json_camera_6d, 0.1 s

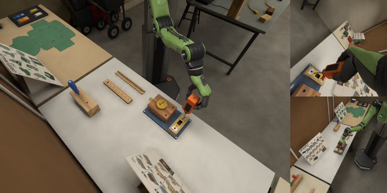R 218 24 668, -27 70 66, 72 60 -34, 36, tips 16 20 124, 22 71 125, 4 71 125, -12 71 121. Base. Camera 806, 1 -54 -84
{"arm": {"position": [0.218, 0.024, 0.668], "rotation": [0.636, -0.390, 0.666, 0.724, 0.599, -0.341], "gripper": 0.036, "thumb": [0.016, 0.020, 0.124], "index": [0.022, 0.071, 0.125], "middle": [0.004, 0.071, 0.125], "ring": [-0.012, 0.071, 0.121]}, "base": [0.000, 0.000, 0.000]}

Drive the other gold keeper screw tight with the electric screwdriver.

{"arm": {"position": [0.217, 0.025, 0.669], "rotation": [0.636, -0.392, 0.665, 0.725, 0.599, -0.341], "gripper": 0.021, "thumb": [0.019, 0.057, 0.111], "index": [0.021, 0.051, 0.119], "middle": [0.004, 0.062, 0.122], "ring": [-0.013, 0.065, 0.120]}, "base": [0.000, 0.000, -0.001]}
